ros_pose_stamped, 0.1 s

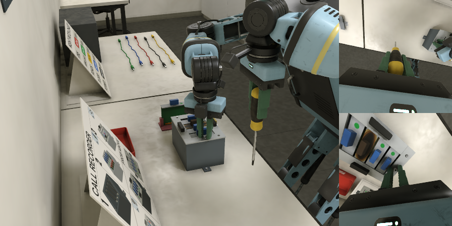R 477 83 119, -1 0 -100, -78 62 1, 15. L 435 313 312, -1 0 -100, 1 -100 0, 29. Base. Camera 794 965 702, -20 -85 -48, -97 25 -4
right_pose: {position: {x: 0.4769, y: 0.0826, z: 0.1191}, orientation: {x: 0.434, y: -0.901, z: -0.002, w: 0.006}}
right_gripper: {position: 0.0149}
left_pose: {position: {x: 0.4355, y: 0.3129, z: 0.3122}, orientation: {x: 1.000, y: 0.005, z: -0.003, w: 0.000}}
left_gripper: {position: 0.0288}
base: {forward: 0.0000, left: 0.0000, turn_left: 0.000}

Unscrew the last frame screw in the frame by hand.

right_pose: {position: {x: 0.4769, y: 0.0824, z: 0.1191}, orientation: {x: 0.431, y: -0.902, z: -0.002, w: 0.004}}
left_pose: {position: {x: 0.4354, y: 0.3128, z: 0.3125}, orientation: {x: 1.000, y: 0.005, z: -0.003, w: 0.000}}
left_gripper: {position: 0.0000}
base: {forward: 0.0001, left: 0.0000, turn_left: 0.000}
